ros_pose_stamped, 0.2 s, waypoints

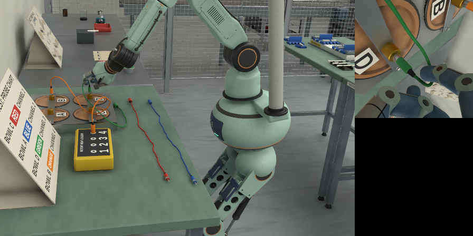R 560 -137 110, 47 -62 -62, 41 -47 78, 26, tips 0 28 101, 15 9 146, -15 8 146. Base. Camera 641 1574 689, -24 -89 -39, -97 24 5
pose: {position: {x: 0.5599, y: -0.1372, z: 0.1104}, orientation: {x: 0.848, y: 0.305, z: 0.129, w: 0.414}}
gripper: {position: 0.0261}
thumb: {thumb_x: 0.0000, thumb_y: 0.0282, thumb_z: 0.1013}
index: {index_x: 0.0152, index_y: 0.0086, index_z: 0.1462}
middle: {middle_x: -0.0153, middle_y: 0.0082, middle_z: 0.1463}
base: {forward: 0.0000, left: 0.0000, turn_left: 0.000}

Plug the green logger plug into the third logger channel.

pose: {position: {x: 0.5555, y: -0.1327, z: 0.1241}, orientation: {x: 0.831, y: 0.363, z: 0.102, w: 0.408}}
gripper: {position: 0.0259}
thumb: {thumb_x: 0.0000, thumb_y: 0.0282, thumb_z: 0.1016}
index: {index_x: 0.0145, index_y: 0.0081, index_z: 0.1460}
middle: {middle_x: -0.0148, middle_y: 0.0080, middle_z: 0.1460}
base: {forward: -0.0001, left: 0.0002, turn_left: 0.000}
